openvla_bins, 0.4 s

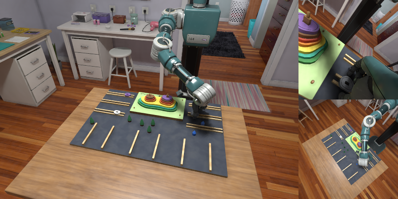R 237 72 974, 0 80 60, 25 -58 78, 28, tips 15 17 124, 15 77 125, 6 43 74, -10 40 66, -22 39 60. Camera 667, 0 -80 -60

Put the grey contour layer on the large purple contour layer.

128 128 128 128 128 128 31 128 137 128 128 119 128 128 128 128 128 128 128 128 128 128
